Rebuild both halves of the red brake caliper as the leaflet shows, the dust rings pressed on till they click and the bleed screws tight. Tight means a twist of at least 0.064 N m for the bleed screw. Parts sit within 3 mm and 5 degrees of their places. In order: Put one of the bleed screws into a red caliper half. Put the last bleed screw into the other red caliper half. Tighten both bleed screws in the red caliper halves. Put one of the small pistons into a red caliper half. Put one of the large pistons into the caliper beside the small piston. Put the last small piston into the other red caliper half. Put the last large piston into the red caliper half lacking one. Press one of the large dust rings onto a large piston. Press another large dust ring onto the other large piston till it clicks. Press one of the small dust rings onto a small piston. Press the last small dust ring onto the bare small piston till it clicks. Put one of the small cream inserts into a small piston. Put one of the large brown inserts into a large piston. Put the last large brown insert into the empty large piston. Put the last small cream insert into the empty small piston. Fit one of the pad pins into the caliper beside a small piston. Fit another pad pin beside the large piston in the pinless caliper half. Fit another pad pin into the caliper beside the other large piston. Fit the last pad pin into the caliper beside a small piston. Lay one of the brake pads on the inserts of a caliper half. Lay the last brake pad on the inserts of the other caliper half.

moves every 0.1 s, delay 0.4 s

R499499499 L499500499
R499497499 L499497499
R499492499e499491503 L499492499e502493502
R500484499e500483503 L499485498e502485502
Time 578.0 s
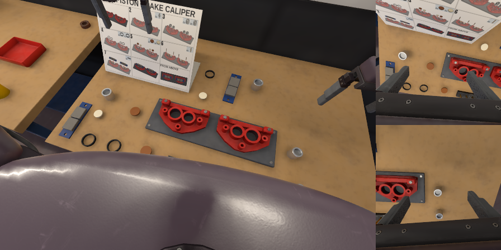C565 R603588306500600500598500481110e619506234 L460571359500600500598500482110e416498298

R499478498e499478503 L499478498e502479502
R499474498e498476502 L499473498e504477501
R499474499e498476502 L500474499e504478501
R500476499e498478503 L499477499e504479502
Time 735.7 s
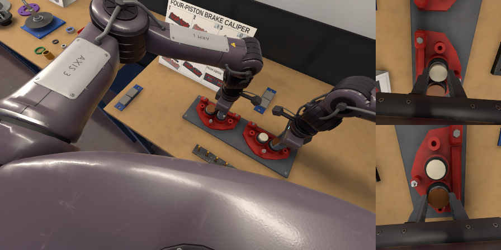C565 R587645300500600500555500584039e629543248 L537645332500600500445500416033e469547321

R499502499 L498502499
hold
L498501499
hold
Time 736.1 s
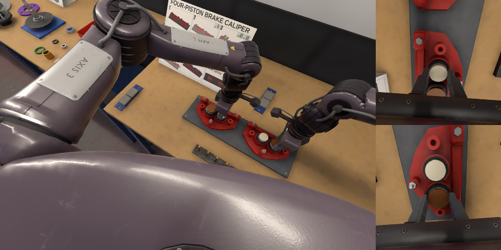C565 R588648300500600500555500584039e629544249 L537647333500600500445500416033e470549321

hold
R498501499500500500516 L498501499500500500516
hold
hold
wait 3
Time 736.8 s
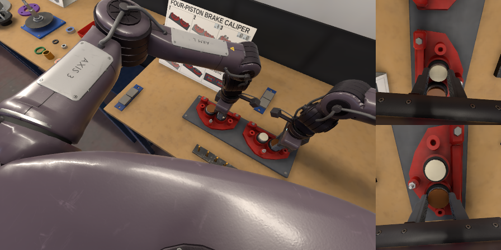C565 R588648300500600500555500584039e629544250 L537648333500600501445501416033e470549321

hold
hold
R498495499 L498496499
R497489499e499499501 L497490500e501492500
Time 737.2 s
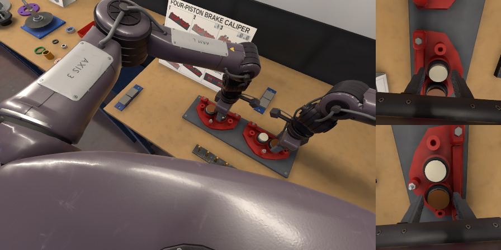C565 R587648300500600500555500584055e628544249 L537648333500600500445500417049e470549321

R489485497500500500471e501499499 L489485502500500500477
R477485494e498499507 L478485505
R465489491e495497517 L467488509
R456493490e489496530 L459491512
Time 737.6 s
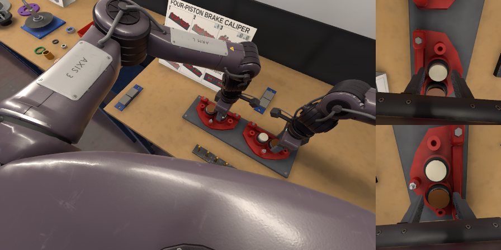C565 R587648300500600500555500584055e628544249 L537647333500600501445500416049e469549321

R451497489 L455494513
R450500489 L454496513
R451501488 L454497512
R452500488e472503542 L454496512
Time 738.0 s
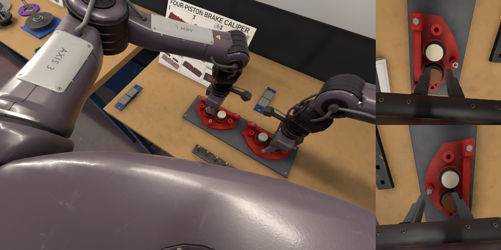C565 R578642298500600500555500584050e627543252 L528642335500600501445500416028e460544323

R452500487e466502543 L454496512e466495496
R451500488 L454495513e466492494
R454501489 L454495513500499500500e466492492
R462503490 L454497513
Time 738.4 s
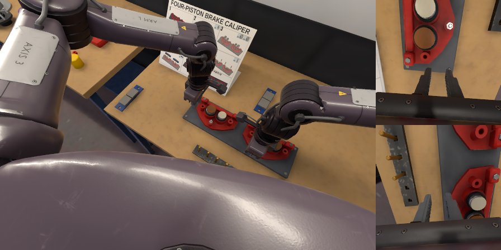C565 R555642292500600500555500584026e620544269 L507640342500600501445501416026e443542324

R472501493 L458496512
R483500495e482498512 L466496510
R492500497e488495507 L475497506
R498500498 L485498503
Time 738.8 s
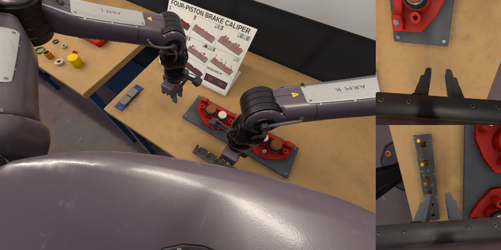C565 R535643287500600500555500584026e605545287 L487638348500600501446501416026e427538321

L493499501
L498499500
R501500499
L500499499
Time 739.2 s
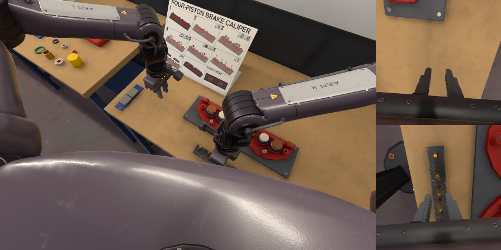C565 R529643286500600500555500584026e596545293 L474637352500600500446500416026e416537317

hold
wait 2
R502500499 L502499498
hold
R501500498
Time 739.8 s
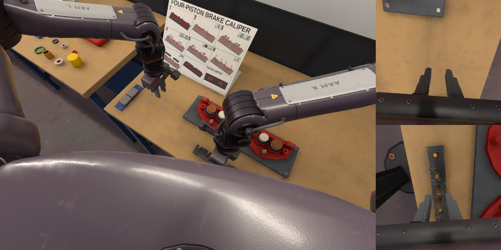C565 R529643286500600500555500584026e596545293 L472637352500600500446500416026e415537317

L501499499
hold
R501500499
R501505499
R501511499501500500500
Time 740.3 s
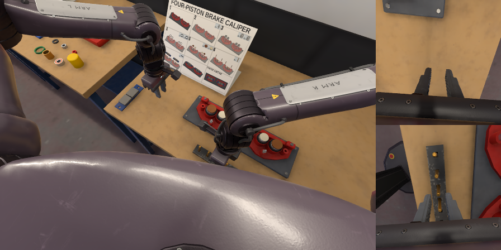C565 R529643286500600500555500584026e596545293 L473637352500600500446500416026e415537317

R500517499
R500521499
R501519498
R500513498500500500474
R500507499
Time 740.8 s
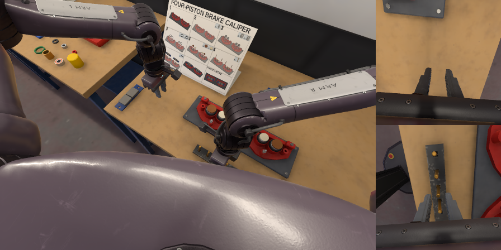C565 R530646286500600500555500584026e596547293 L473637352500600500446500416026e415537317

R500503499
R500501499
hold
hold
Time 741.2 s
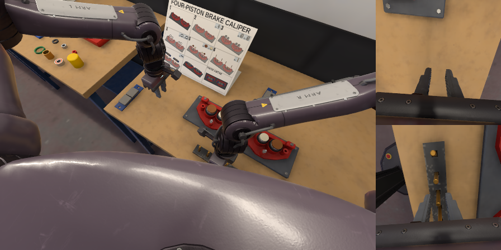C565 R530654286500600500555500584026e595552293 L473637352500600500446500416026e415537317

hold
hold
hold
R501492500 L505500492
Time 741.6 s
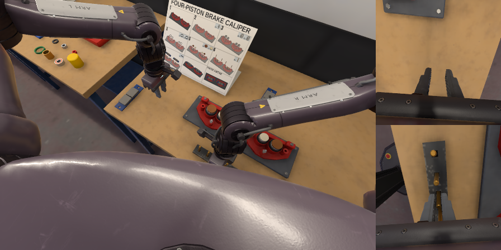C565 R529655286500600500555500584007e595553293 L473637352500600500446500416026e415537317

R503484501 L510501485
R508476504e511481495 L516501477
R516472509e516476490 L521502470
R526476516 L527503463
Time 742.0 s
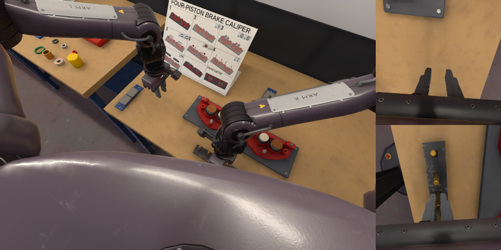C565 R529654286500600500555500584007e595553293 L473637352500600500446500416026e415537317

R536483523 L531504457
R542489526 L532504456
R543494527 L531504456
R542495528 L530504456e530504509
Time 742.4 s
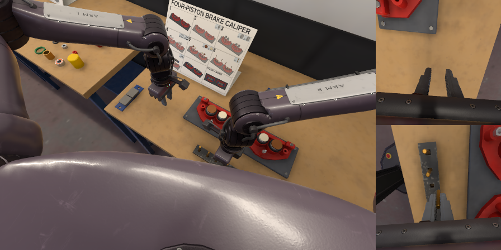C565 R534645289500600500555500584007e600546291 L481639341500600500446500416026e417538318

R540495528 L530504456
R535498524 L530504456
R528502518 L529505457
R518503513 L525503463
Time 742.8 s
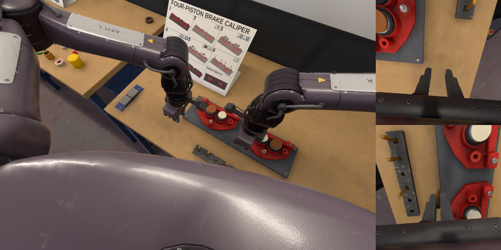C565 R549641300500600500555500584007e613541278 L493641325500600501446501416026e425541321

R510502507 L520502470
R503501503 L513501479
L506501487
R498499499 L502500494
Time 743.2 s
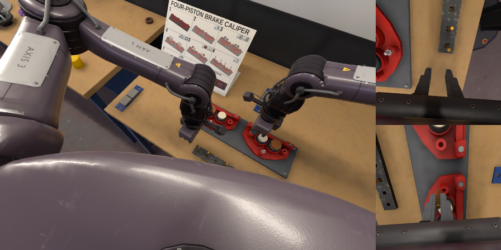C565 R566641311500600500555500584007e619541271 L507644304500600501446500416026e441545325

hold
hold
hold
hold
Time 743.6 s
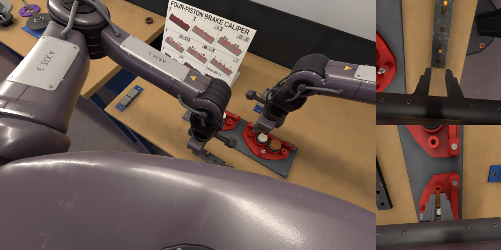C565 R568642313500600500555500584007e619541270 L512644297500600501446500416026e451548325

R498499499 L498500500
R497498500
L498500500
hold
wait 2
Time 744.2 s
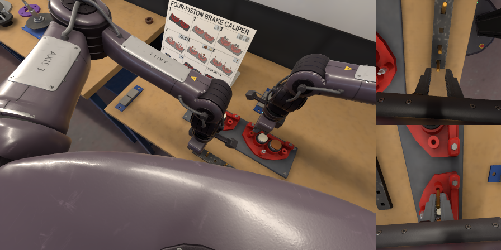C565 R568642313500600500555500584007e619541270 L513644296500600500446500416026e451548325

R499501499 L499505499
R499503499 L498512499
R498505499 L498518499
R498506499 L499521499
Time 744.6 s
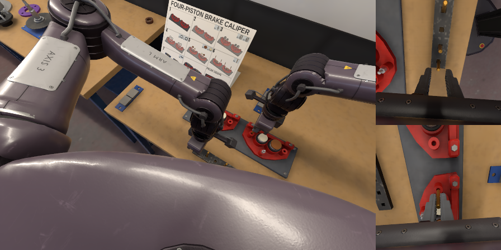C565 R568642313500600500555500584007e619541270 L512645297500600500446500416026e451548325

R499508499 L499519500
R499510499 L499513499500500500474
R499511499 L498507499
R499511499
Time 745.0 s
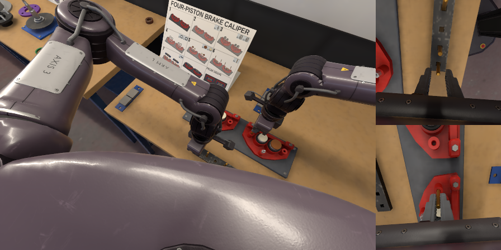C565 R567643313500600500555500584007e619542271 L512649297500600500446500416026e451551325

R499508499
R499505499
R499502499
hold
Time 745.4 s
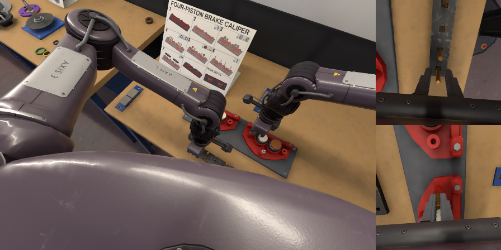C565 R567648313500600500555500584007e618544272 L512656297499600500446500416023e452555324

hold
R499501499500500500515
hold
L499500499
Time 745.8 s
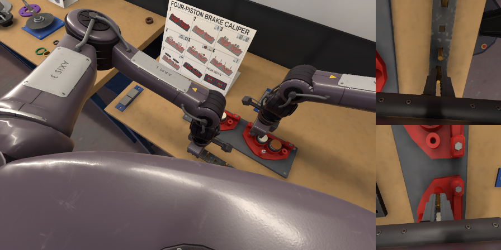C565 R568650313500600500555500584007e618545272 L512656297500600500446500416007e452555324

hold
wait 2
R499494499 L499496500
R499487499 L499490500
R498478498 L499482503
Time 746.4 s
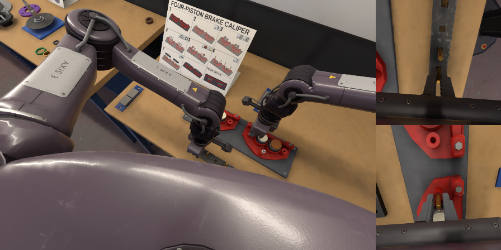C565 R568651313500600500555500584022e618546272 L512656297500600500446500416007e452555324

R496469496 L499475508
R488469488500500500504e499485498 L501472517
R476479475 L502475528e491479501
R467492465 L503481537
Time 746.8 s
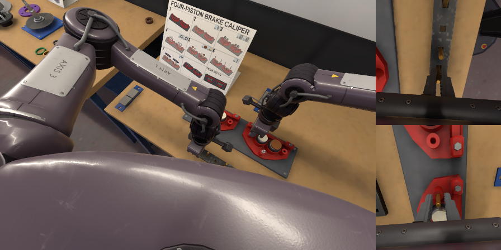C565 R567649313500600500555500584022e618544271 L512655297500600500446500416007e452554324

R463504462 L504487543
R463510462 L503492544e499481499
R464511462 L503493545e505480498
R467511464 L504493545
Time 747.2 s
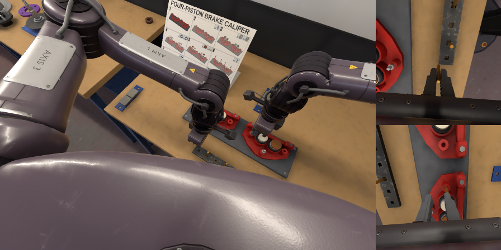C565 R564637309500600500555500584022e619539270 L513644303500600500446500416007e448546325

R473511470 L504494543
R480509478 L503499539
R487506486 L502506532
R493503492 L502509523
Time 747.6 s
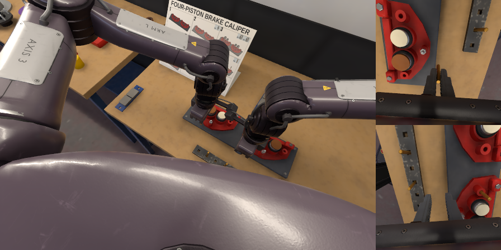C565 R549639293500600500555500584026e613542278 L515639322500600500446500416007e448539324

R497501496 L501508513
L500504506
hold
L499499499
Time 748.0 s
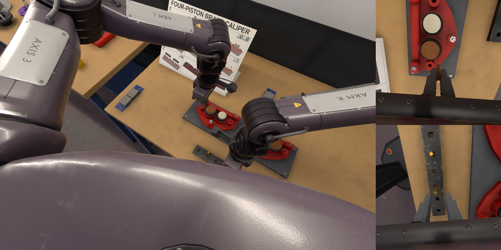C565 R538644282500600500555500584026e605547286 L517638340500600500446500416007e452539324

hold
hold
hold
R499505499 L500501499500501500500
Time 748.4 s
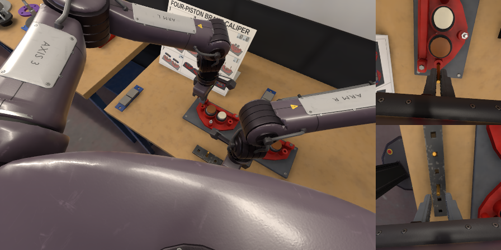C565 R537644280500600500555500584026e604548287 L517641346500600500446500416007e453541324

R499512499 L500503499
R500519499e497509501 L499505499
R499521499 L499506499
R499518499 L499508499
R499513499500500500474 L499511499
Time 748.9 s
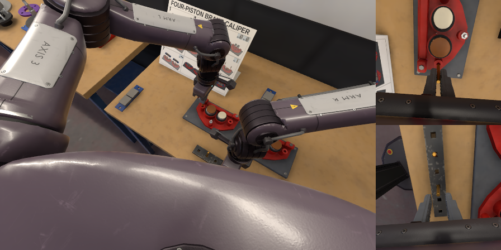C565 R537644281500600500555500584026e604548287 L518641346500600500446500416007e454541324

R499506499 L499512499
R499503499 L499511499
L499508499
L499505499
